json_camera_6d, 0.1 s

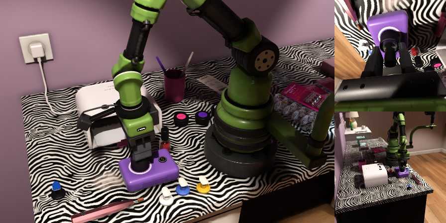R -61 78 755, 8 80 59, -38 -52 76, 33. Camera 588, 0 -82 -57
{"arm": {"position": [-0.061, 0.078, 0.755], "rotation": [-0.922, 0.284, -0.261, -0.378, -0.525, 0.763], "gripper": 0.033}}

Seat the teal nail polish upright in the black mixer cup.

{"arm": {"position": [-0.061, 0.078, 0.755], "rotation": [-0.922, 0.285, -0.261, -0.378, -0.525, 0.763], "gripper": 0.050}}
